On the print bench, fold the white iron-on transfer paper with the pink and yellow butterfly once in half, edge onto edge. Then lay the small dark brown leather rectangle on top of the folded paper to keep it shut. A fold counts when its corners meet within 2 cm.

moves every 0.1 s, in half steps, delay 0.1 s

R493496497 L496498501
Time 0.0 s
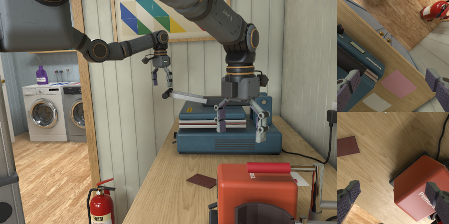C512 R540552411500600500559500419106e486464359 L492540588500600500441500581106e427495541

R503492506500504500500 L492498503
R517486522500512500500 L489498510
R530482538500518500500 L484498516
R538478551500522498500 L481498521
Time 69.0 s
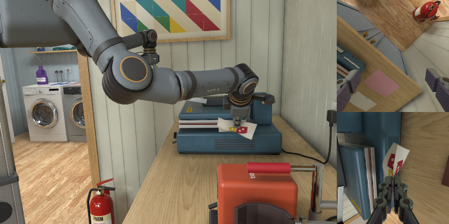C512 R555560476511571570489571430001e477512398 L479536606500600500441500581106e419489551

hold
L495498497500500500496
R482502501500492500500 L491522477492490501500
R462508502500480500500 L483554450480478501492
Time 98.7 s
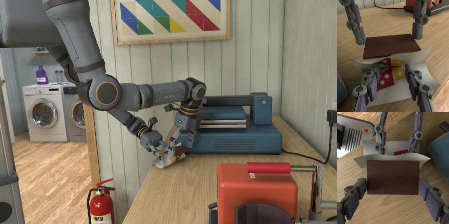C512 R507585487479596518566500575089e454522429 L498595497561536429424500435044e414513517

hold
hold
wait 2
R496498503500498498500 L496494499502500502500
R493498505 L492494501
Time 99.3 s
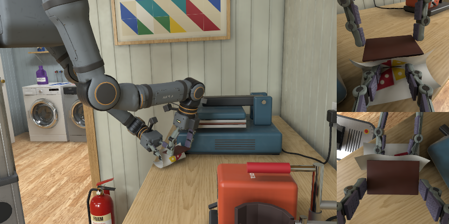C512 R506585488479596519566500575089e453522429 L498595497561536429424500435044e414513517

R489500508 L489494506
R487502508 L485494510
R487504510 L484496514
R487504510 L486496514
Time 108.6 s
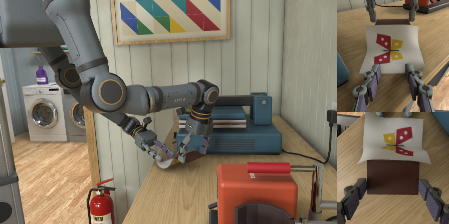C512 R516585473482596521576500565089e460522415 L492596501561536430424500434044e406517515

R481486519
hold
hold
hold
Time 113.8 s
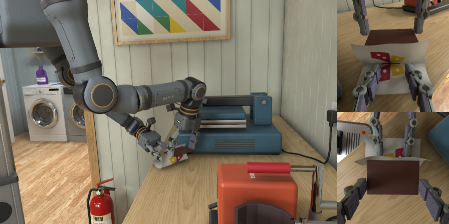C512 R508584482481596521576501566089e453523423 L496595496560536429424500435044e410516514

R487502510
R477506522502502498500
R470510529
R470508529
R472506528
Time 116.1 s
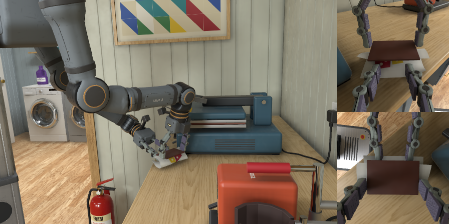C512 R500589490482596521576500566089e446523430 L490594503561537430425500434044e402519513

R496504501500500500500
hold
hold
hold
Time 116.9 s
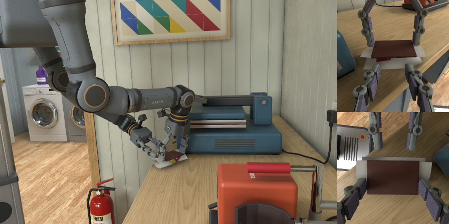C512 R500591491481596521575500566089e446523430 L487594507561537430425500434044e399520514

R497520505 L479486521
R496518503 L481484519
R498514500 L484484514
R498512498 L487486510
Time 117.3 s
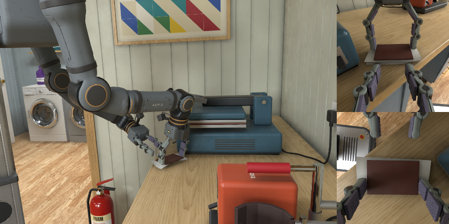C512 R499595492481596521575500566089e447523431 L484592510561536430425500434044e396521515

R498508498 L493490505
hold
hold
hold
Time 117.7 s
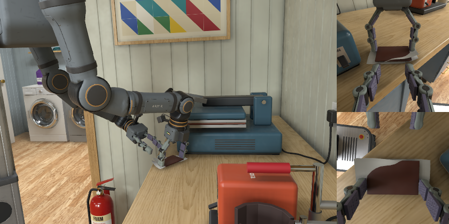C512 R499596492482596521575500566089e447523431 L483591512561536430425500434044e394521514

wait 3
R498500498
hold
hold
R500500498498502500500 L474490461
L453482424502502500500
L441476387
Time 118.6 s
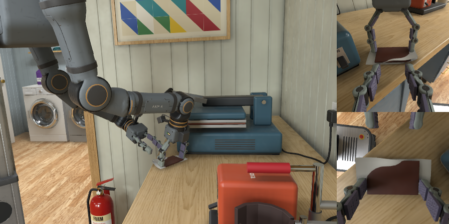C512 R499597492481596521576501565089e447523431 L482590510561536430424500435044e393522514

L450472380
R497496496 L472480393500500500500
R500496498 L496492418
R502496498 L507510450
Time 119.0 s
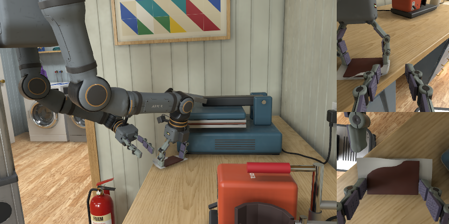C512 R499596491482596521576501565089e447522431 L474587492561538430424500435044e381524496

R504496497 L507524477
R503498495 L501530492
R503498495 L498532498
L496528499
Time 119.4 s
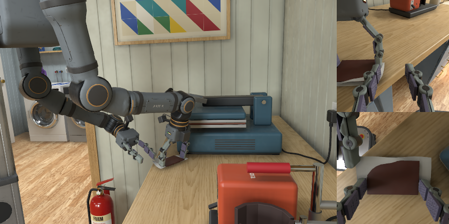C512 R500596491482596520576501565089e448523431 L476591487560537429424500435044e383523493

L498524498
hold
L500508498
hold
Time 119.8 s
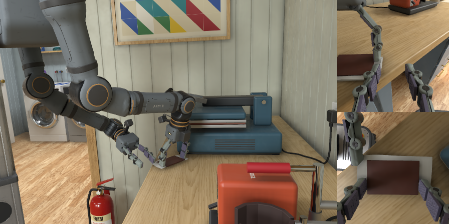C512 R500596491482596520576501565089e448523431 L475594487560537429424500435044e385523496

L498500500
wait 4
L500500498
hold
hold
L500500500
hold
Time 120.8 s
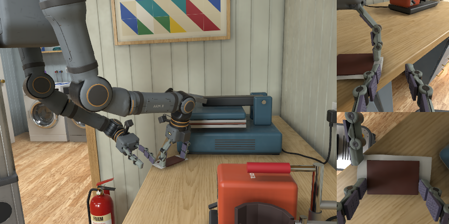C512 R500596491482596520576501565089e448523431 L475595487561537430424500435044e385523496

hold
hold
R498490500502498502500
R498484500
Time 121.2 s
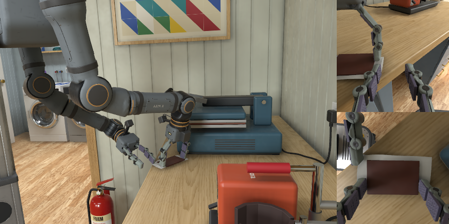C512 R500596491482596520576501565089e448523431 L476595487561537430424500435044e385523496

R500478502
R501476504
hold
R498488502
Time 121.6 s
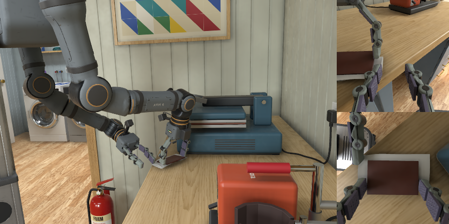C512 R501594491482596521576500566089e448523430 L476594487561537430424500435044e385523496

hold
hold
hold
R498500498 L497502496
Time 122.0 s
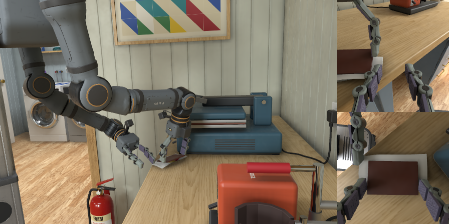C512 R501593491482596521576500566089e448523431 L476594488561537430424501435044e385523496

R497504496 L497502496498500502500
R497506494
R497504494 L495500497
L494486501
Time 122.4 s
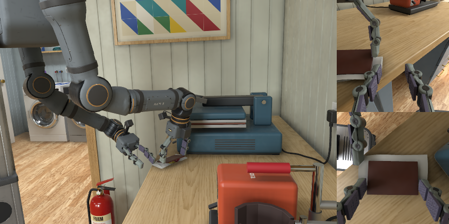C512 R501593491481596521576500566089e448523431 L476595487561537429424500435044e385523496

L493472507
L501462520
L513462532
L536472551
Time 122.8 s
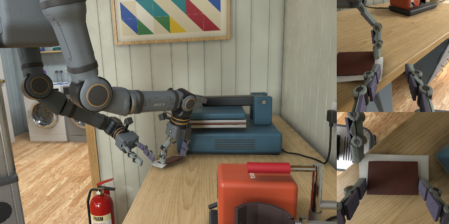C512 R500594491481596521575501566089e448523430 L475592488560537429424499435044e383523495

L558484564
L571496569
L572504564
L560514550
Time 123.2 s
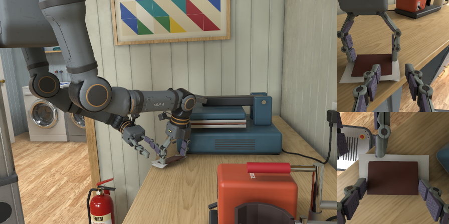C512 R500594491481596521576500566089e448523430 L482589497560537429424499435044e390523502

L544520536
L523518521
hold
hold
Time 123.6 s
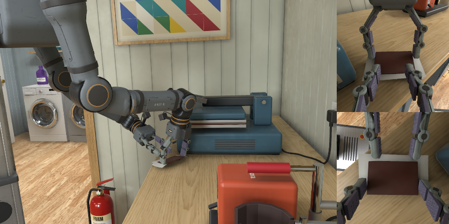C512 R501594491481596521576501566089e448523430 L491591504560536429424499435044e402519513

hold
hold
hold
L501506496
L503512495502500498500
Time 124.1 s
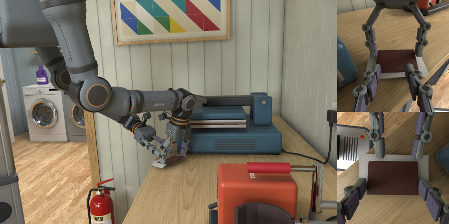C512 R500594491481596521576500566089e448523430 L491592505560537429424499435044e402519514

L503514495
L502512498
L498508498
hold
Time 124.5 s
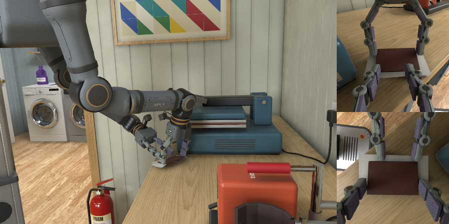C512 R501594491481596521576500566089e448523430 L492594504561536429424500435044e405518515

hold
hold
hold
hold
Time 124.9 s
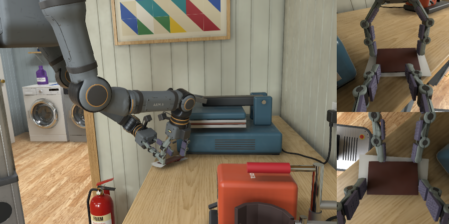C512 R500594491481596521575500566089e448523430 L492594504561536429424500435044e406517516

R497496494495502497500
R492494489491502493500
R486492484489502492500
R479492483489500492500
R477494481 L498500498
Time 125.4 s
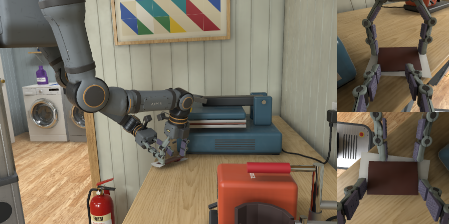C512 R500593490484597519576500565089e445523430 L492595504561536429424500435044e406517516

R477496483495500497500
hold
hold
hold
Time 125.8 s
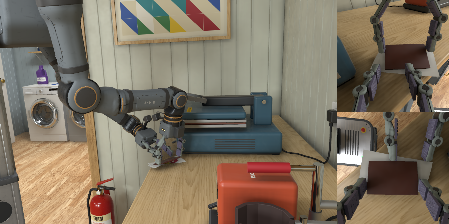C512 R496593487487598515576500565089e440523430 L492595504561537429424500435044e406517516

hold
hold
R498498498 L498492500500498500500
R498498498500498500500 L496486501
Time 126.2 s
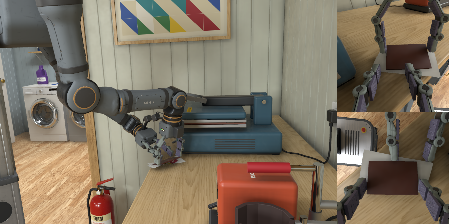C512 R496593487487598515576501565089e440523430 L492595504561537430424500435044e406517516

R504498497 L497484496
R510498497 L499486492
R518498497 L504490485
R522498497 L508496483
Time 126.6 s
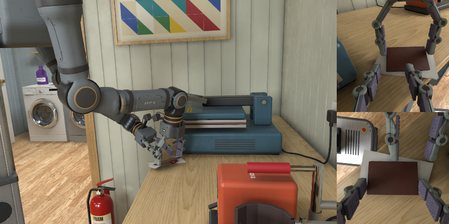C512 R497593487486598515576501565089e441523430 L492593504561537430425500434044e404519514

R522498497500500498500 L510498482
R518498497 L508500485
R512498498 L504498487
hold
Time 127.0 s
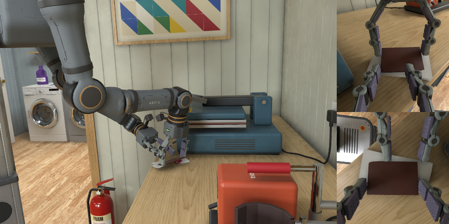C512 R500593486487598515576500566089e444523429 L494593501561537430425500434044e404518513

L497498496
hold
hold
L495504497498502500500
L493508495
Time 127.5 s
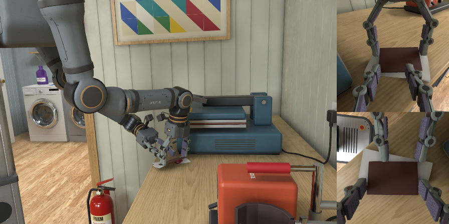C512 R501593486487598515576500565089e445523429 L494593500561537430425500434044e405518512

L493512493
L493510497
L496506499
hold
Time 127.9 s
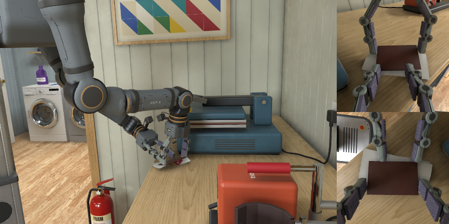C512 R501593487487598515576500565089e445523429 L493595500561536429424499435044e407517514

hold
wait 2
L499498496502500500500
L499500496
L499502496
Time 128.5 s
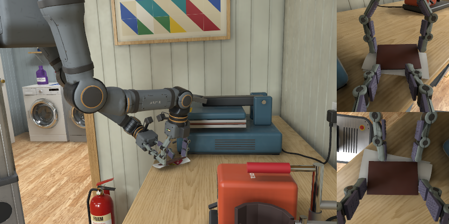C512 R501593487487598515576500565089e445523429 L493596500561536429424500435044e407517515

hold
L498498498
hold
hold
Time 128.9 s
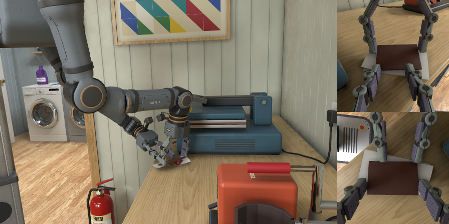C512 R501593487487598515576500565089e445523429 L493596500561536429424500435044e408517515

hold
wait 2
L498500498
L498502498
hold
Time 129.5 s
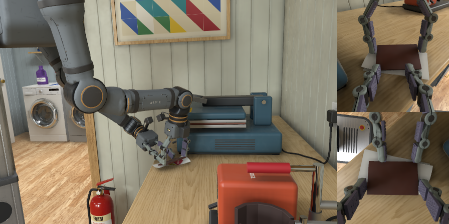C512 R501593487487598515576500565089e445523429 L493596500561537429424500435044e407517514

hold
hold
hold
R501498496
R503498493
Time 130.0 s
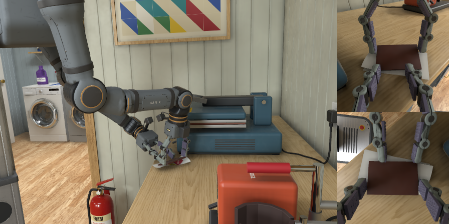C512 R501593487487598515576500565089e445523430 L494596500561536429424500435044e408516515

R501498490
R497498490
R490498489
R488498488
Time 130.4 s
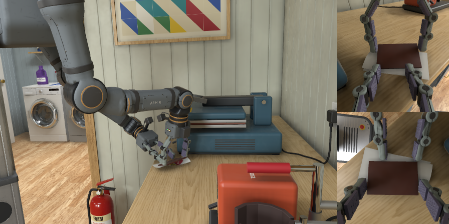C512 R501593485487598515576500565089e445523429 L494596500561536429424500435044e408516515

R484500486
R484500486
hold
R493498495
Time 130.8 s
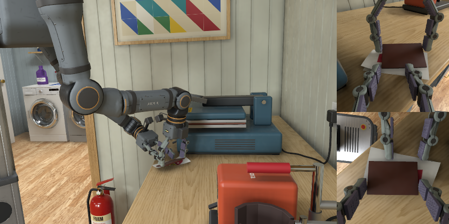C512 R499593483487598515576500565089e443524427 L494596500561536429424500435044e408516515

R496498499
hold
hold
hold
R500496498505500505500
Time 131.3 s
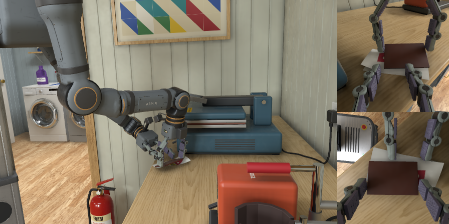C512 R499593483487598515576500565089e442524427 L494596500561536429424500435044e408516515

R501492496509502509500
R505490493516506514500
R507492491521512517500
R511498492525520519500
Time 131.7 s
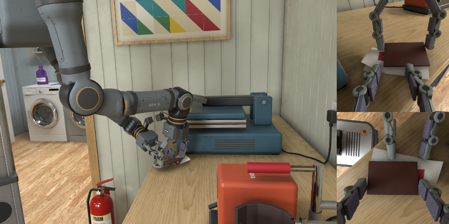C512 R499592483483596520577500564089e444524424 L494596500561536429424500435044e408516515

R513504494525526519500
R518508499524528515500
R519510503520526513500
R513512506515518508500
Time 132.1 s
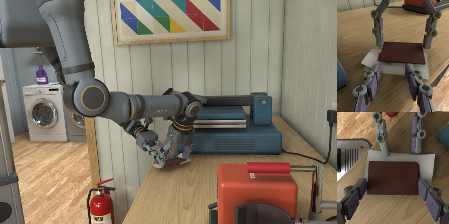C512 R501593482477591535584500554089e449524417 L494596500561536429424500435044e408516515

R509510507
hold
R500502502
hold
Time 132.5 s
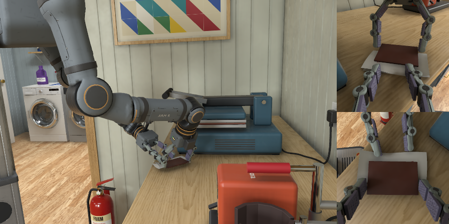C512 R503594483477588541587500549089e451523415 L494596500560536429424500435044e408516515

R498500500
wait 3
L496494499502498500500
L494486501504498499500
R498498500500498500500 L487480508
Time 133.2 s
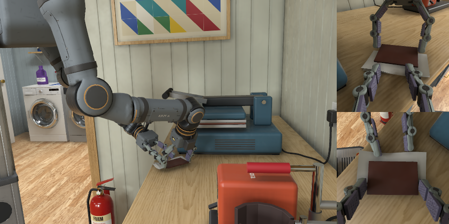C512 R503595483477588541587500549089e451524415 L493596500561536429424500435044e408517515

R496498503 L479476519
R493498507 L468478531
R492500513 L461480540
R492500517500500502500 L460484544
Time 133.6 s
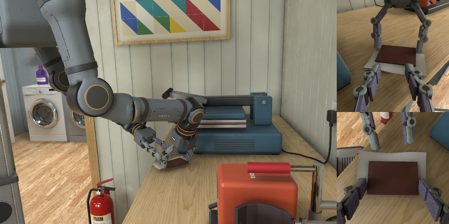C512 R503595483477588541587500549089e451524416 L491593502561538430425501434044e401520511

R494502517 L462486542
R496504511 L468490533
R497506505 L477490524
L486494512
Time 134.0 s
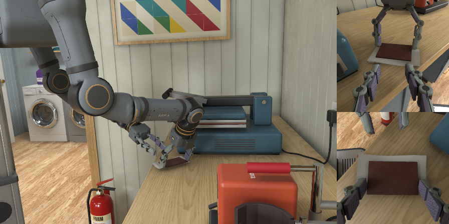C512 R502595486476588541587501549089e451523418 L485591509561538430425501434044e395522512

hold
hold
L498498500
hold
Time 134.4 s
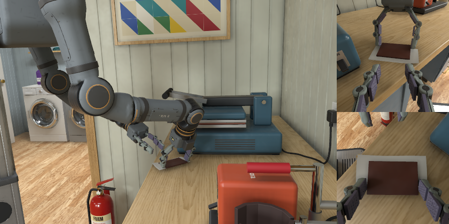C512 R502596486476588541587501549089e451523418 L484590510561537430425501434044e393522513

hold
R498498498500500500515 L498494500
L494492503498502500500
L489486508
R498496498 L481482511
